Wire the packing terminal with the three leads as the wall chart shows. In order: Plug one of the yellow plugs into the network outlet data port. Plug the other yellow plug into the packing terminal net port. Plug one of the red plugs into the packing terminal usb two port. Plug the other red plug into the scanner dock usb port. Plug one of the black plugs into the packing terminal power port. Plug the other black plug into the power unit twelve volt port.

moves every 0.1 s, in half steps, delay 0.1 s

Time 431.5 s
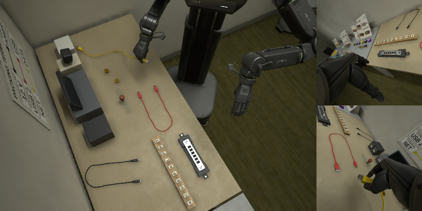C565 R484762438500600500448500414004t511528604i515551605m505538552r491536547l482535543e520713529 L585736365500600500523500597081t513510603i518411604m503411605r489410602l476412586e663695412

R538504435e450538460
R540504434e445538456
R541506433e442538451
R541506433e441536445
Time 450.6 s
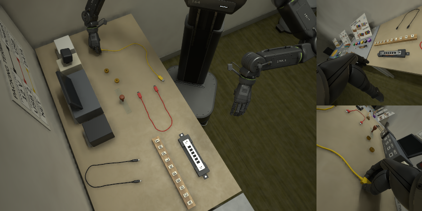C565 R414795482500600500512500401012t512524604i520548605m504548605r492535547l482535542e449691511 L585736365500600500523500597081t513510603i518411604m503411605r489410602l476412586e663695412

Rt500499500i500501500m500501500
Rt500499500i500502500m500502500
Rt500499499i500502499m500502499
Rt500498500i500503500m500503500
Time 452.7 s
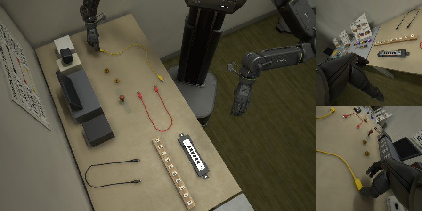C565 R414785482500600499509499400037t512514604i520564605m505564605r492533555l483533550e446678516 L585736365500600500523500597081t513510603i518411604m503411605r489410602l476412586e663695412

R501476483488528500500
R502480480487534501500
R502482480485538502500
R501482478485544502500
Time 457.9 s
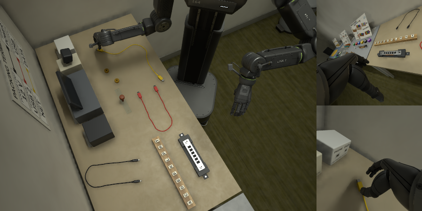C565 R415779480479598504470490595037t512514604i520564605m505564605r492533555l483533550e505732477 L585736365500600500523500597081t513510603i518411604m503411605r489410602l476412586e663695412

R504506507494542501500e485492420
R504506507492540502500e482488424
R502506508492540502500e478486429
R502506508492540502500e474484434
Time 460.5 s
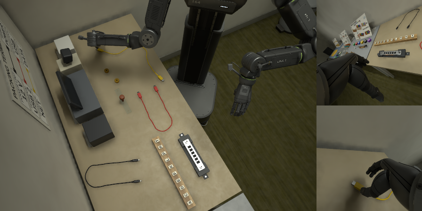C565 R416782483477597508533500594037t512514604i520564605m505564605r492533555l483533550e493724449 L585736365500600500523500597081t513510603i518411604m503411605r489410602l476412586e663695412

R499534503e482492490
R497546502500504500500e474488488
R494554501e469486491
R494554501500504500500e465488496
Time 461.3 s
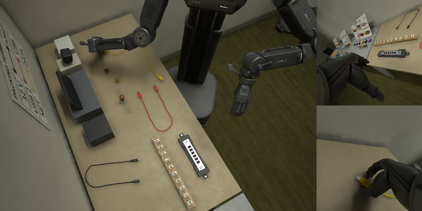C565 R415795483478597509535500593037t512514604i520564605m505564605r492533555l483533550e485722447 L585736365500600500523500597081t513510603i518411604m503411605r489410602l476412586e663695412

hold
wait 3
Rt500503500i500497500m500498500
Rt500505500i500495500m500496500
Ri500495500
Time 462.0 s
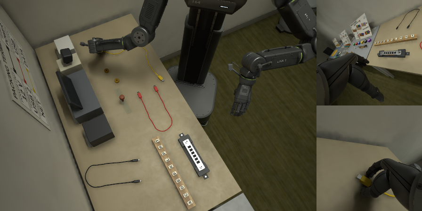C565 R415796483478597509535500594033t512516604i520562605m505562605r492533555l483533550e485721447 L585736365500600500523500597081t513510603i518411604m503411605r489410602l476412586e663695412

Rt500504500i500495500m500496500
Rt500504500i500494500m500496500
Ri500494500m500496501
Rt500504501i500494500m500496501
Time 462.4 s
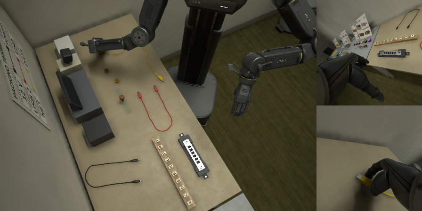C565 R415796483478597509535500594024t512521604i520556606m505558605r492533555l483533550e485721447 L585736365500600500523500597081t513510603i518411604m503411605r489410602l476412586e663695412

Rt500504500i500494500m500496500
Rt500504500i500494500m500495500
Rt500506500i500494500m500495500
Rt500501500i500499499m500495500
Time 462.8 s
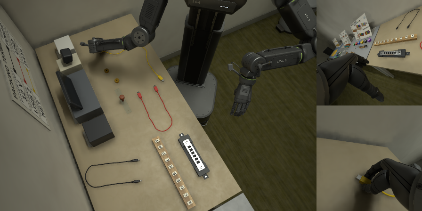C565 R415796483477597509535500594015t512524605i520550606m505552605r492533555l483533550e485721447 L585736365500600500523500597081t513510603i518411604m503411605r489410602l476412586e663695412

Rm500495500
Rt501508498i499494498m500498499
Rt502517495i498490498m500496498r499501499l500501499
Rt503525491i498487496m499492496r500500497l500500498
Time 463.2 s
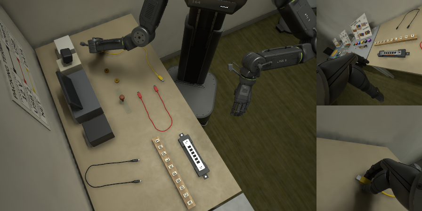C565 R415796483477597509535500594013t512524605i520549606m506550605r492533555l483533550e485721447 L585736365500600500523500597081t513510603i518411604m503411605r489410602l476412586e663695412

Rt503526490i497486494m499491495
Ri497486494m499490495r500500498l500500498
R499500503t503524491r500500498l501500498
R497492502r500500498
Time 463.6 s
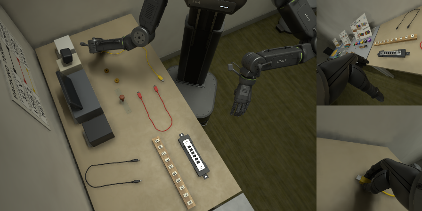C565 R415796483477597509535500594011t512525605i520549606m505550605r492534552l482533547e485721447 L585736365500600500523500597081t513510603i518411604m503411605r489410602l476412586e663695412

R495480503500498500500r500500498l500500498
R491468505500496500500
R491460508500492500500r500500498l500500498
R484462512500486500500
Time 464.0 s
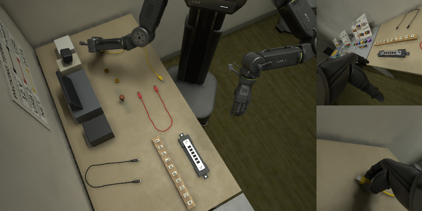C565 R414793484477597508534500594011t511525605i520548606m505550605r492533550l482533545e486721446 L585736365500600500523500597081t513510603i518411604m503411605r489410602l476412586e663695412

R476468519500480500500
R470476523500472500500r500501499l500501499
R464480526501466502500
R458484528501460502500
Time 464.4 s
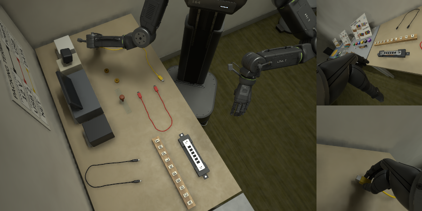C565 R411788486477597506524500597011t511525605i520548606m505550605r492534548l482534544e486722447 L585736365500600500523500597081t513510603i518411604m503411605r489410602l476412586e663695412

R454488528501456502500
R450492530500454500500r499501499l500501499
R450494530500454500500
R453494531500454500500
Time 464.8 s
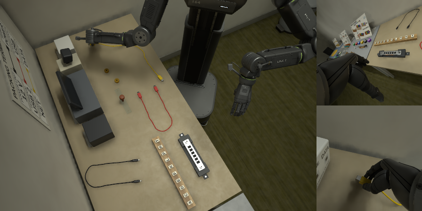C565 R403786491476597500498500600011t511525605i520548606m505550605r492535547l482535543e485723452 L585736365500600500523500597081t513510603i518411604m503411605r489410602l476412586e663695412

R452496529498454501500
R452498529499456503500
R450500530499458503500
R453502526501460502500
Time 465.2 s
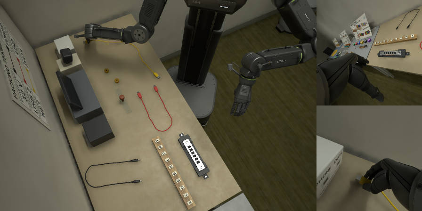C565 R396786494477597495477500597011t511525605i520548606m505550605r491535547l482535543e483725458 L585736365500600500523500597081t513510603i518411604m503411605r489410602l476412586e663695412

R456502524500464500500
R465504519500470500500
R473502517498478501500
R484502512498486501500
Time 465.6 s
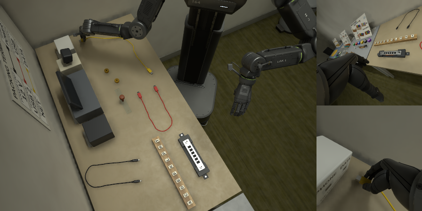C565 R389787497478597491459499591011t511525605i520548606m505550605r491535547l482535543e480725465 L585736365500600500523500597081t513510603i518411604m503411605r489410602l476412586e663695412

R492500507
hold
Rt505525491r500501500
hold
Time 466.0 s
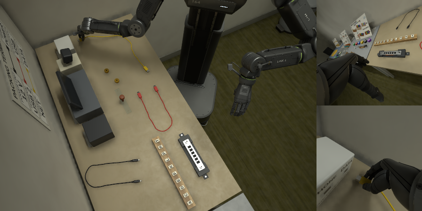C565 R388787498478597489455500589011t511525605i520548606m505550605r491535547l482535543e479725466 L585736365500600500523500597081t513510603i518411604m503411605r489410602l476412586e663695412

hold
R497500499500504500500
R491502496500506500500
R482504494500512500500
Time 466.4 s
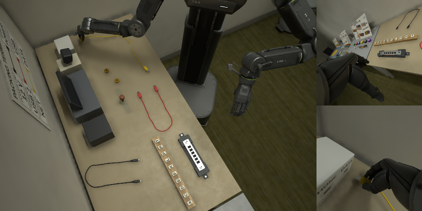C565 R387787498478597489456500590011t512525605i520549606m505550605r491536547l482535543e479725466 L585736365500600500523500597081t513510603i518411604m503411605r489410602l476412586e663695412

R476504491497516499500
R474502488
R473500486
R477500488500504500500
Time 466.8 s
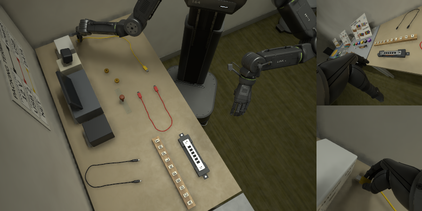C565 R383788496478597490462501593011t512525605i520549606m505550605r491536547l482535543e473722466 L585736365500600500523500597081t513510603i518411604m503411605r489410602l476412586e663695412

R481500492
R488500496
hold
hold
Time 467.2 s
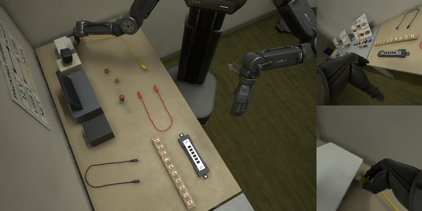C565 R381788495478597491463500593011t512525605i520549606m505550605r491536547l482535543e470720466 L585736365500600500523500597081t513510603i518411604m503411605r489410602l476412586e663695412

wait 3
R500496500
hold
R499496498
R499496498
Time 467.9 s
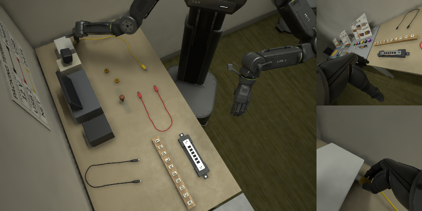C565 R380788495478597491463500593011t512525605i520549606m505550605r491536547l482535543e470720466 L585736365500600500523500597081t513510603i518411604m503411605r489410602l476412586e663695412

hold
hold
R500498500
hold
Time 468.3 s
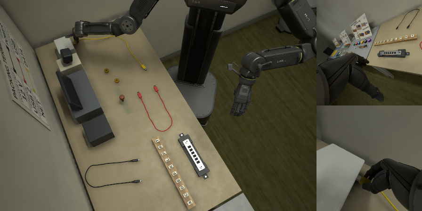C565 R380788495478597491463500593011t512525605i520549606m505550605r491536547l482535543e470720466 L585736365500600500523500597081t513510603i518411604m503411605r489410602l476412586e663695412

hold
Rt503525490m500491496
R502498499
R501498497
R498498497
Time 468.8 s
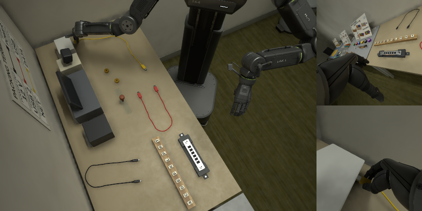C565 R380788494478597491463500593011t511525605i520549606m506550605r491536547l482535543e470720466 L585736365500600500523500597081t513510603i518411604m503411605r489410602l476412586e663695412

hold
R496498498
R495498499
hold
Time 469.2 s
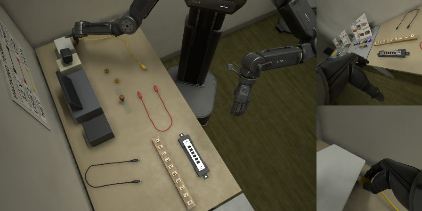C565 R380787494478597491463500593011t511526605i520549606m506550605r491536547l482535543e469720466 L585736365500600500523500597081t513510603i518411604m503411605r489410602l476412586e663695412

R495500499
R496500498
Rt506524490i498487495
hold
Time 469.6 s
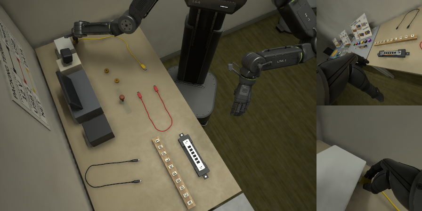C565 R379787494478597491463500593011t511526605i520549606m506551605r491536547l482535543e468719466 L585736365500600500523500597081t513510603i518411604m503411605r489410602l476412586e663695412

hold
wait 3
R497500499
hold
R496502498
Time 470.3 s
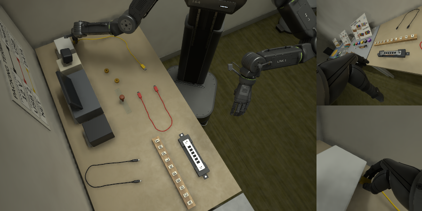C565 R379787494478597491463500593011t511526604i522548606m506551605r491536547l482535543e468719466 L585736365500600500523500597081t513510603i518411604m503411605r489410602l476412586e663695412

R496502498
R495502496t506524491m498489495
hold
hold
